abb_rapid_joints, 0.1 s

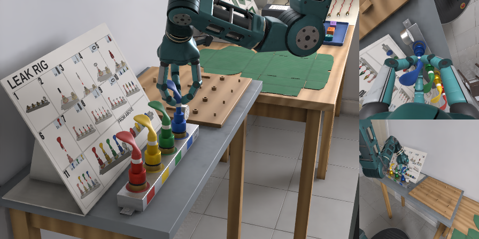R joints -19 5 108 -42 -108 -105, 402 35 116, 0 0 -100, -30 95 0, 11, tips 0 -11 151, 11 6 152, -15 9 152. Torso joints 841. Base. Camera 262 1167 605, 11 -90 -43, -99 -12 0
MoveAbsJ [-18.6,4.8,108.4,-42.3,-108.4,-104.6], vmax, fine, tool0;
g_MoveTo 11.0;
Set_thumb [0.0,-11.4,150.8];
Set_index [10.5,6.1,151.6];
Set_middle [-15.4,8.9,152.5];
Set_torso [840.5];
Set_base [0.0,0.0,0.0];

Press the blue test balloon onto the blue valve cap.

MoveAbsJ [-18.4,4.7,108.4,-42.3,-108.1,-104.6], vmax, fine, tool0;
g_MoveTo 17.9;
Set_thumb [-1.0,9.4,137.4];
Set_index [-20.4,-5.9,128.7];
Set_middle [18.7,-10.1,125.5];
Set_base [-0.1,0.0,0.0];
